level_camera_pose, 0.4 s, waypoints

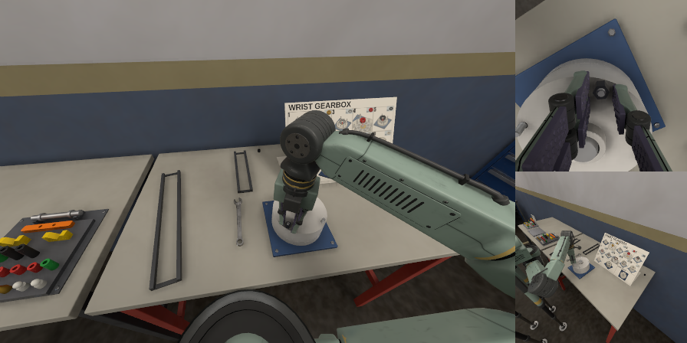R 81 393 247, 0 100 0, -94 0 35, 21. Base. Head -8 42. Camera 488, 0 67 74, 100 0 0
R520598312500600500406500535021 B500500500 E500500

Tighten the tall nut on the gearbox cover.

R519598312500600500412500452021
